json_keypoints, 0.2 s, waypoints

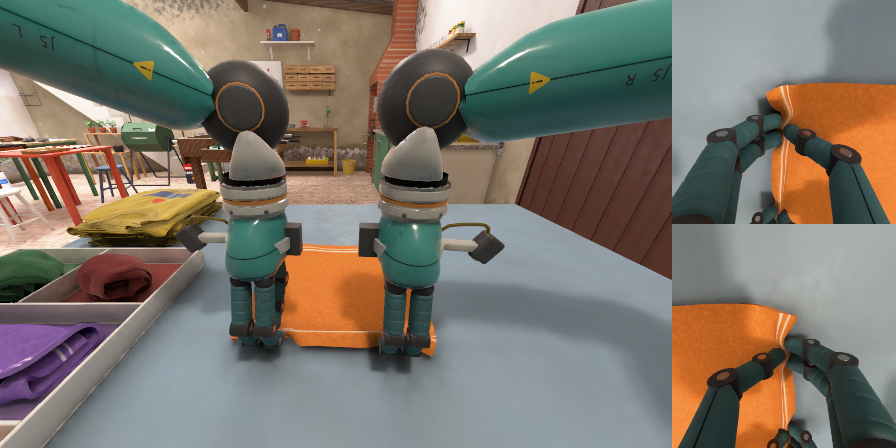R 401 -67 23, -3 1 -100, -100 8 3, 0, tips 0 -7 143, 12 9 145, -12 10 145. L 414 78 19, -5 1 -100, 100 -8 -5, 1, tips 0 8 143, 12 -10 145, -12 -10 145. Base. Head 0 24. Camera 200 0 249, 91 0 -41, 0 -100 0
{"right": {"points": [404.8, -68.2, 142.4, 410.7, -68.2, 22.2, 390.8, -66.7, 22.8], "thumb": [0.0, -7.5, 142.9], "index": [11.5, 8.7, 145.2], "middle": [-11.5, 9.6, 145.1]}, "left": {"points": [419.4, 77.1, 138.8, 424.0, 77.1, 18.4, 403.4, 78.7, 19.4], "thumb": [0.0, 8.0, 142.8], "index": [11.5, -10.0, 144.7], "middle": [-11.5, -9.5, 145.3]}, "base": [0.0, 0.0, 0.000], "head": [0.000, 0.422]}

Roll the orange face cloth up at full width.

{"right": {"points": [414.6, -69.2, 152.2, 416.4, -69.2, 31.8, 396.3, -67.7, 33.2], "thumb": [0.0, -4.6, 141.8], "index": [11.5, 6.1, 144.6], "middle": [-11.5, 6.8, 144.0]}, "left": {"points": [430.2, 77.1, 149.6, 430.3, 77.1, 29.1, 410.4, 78.7, 30.8], "thumb": [0.0, 5.3, 141.8], "index": [11.5, -7.9, 144.0], "middle": [-11.5, -6.3, 144.1]}, "base": [0.0, -0.1, 0.000]}
